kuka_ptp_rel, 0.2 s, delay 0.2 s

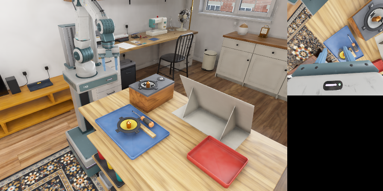R joints -14 8 -19 108 4 64 24, 478 2 317, 1 -1 -100, 50 86 0, 53. Torso joints 554. Base. Camera 1314 -454 718, -65 54 -53, 64 77 0

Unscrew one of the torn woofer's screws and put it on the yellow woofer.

PTP_REL {A1 -4.41, A2 2.54, A3 1.21, A4 -0.49, A5 0.59, A6 -1.96, A7 17.07}
GRIP(8.9)
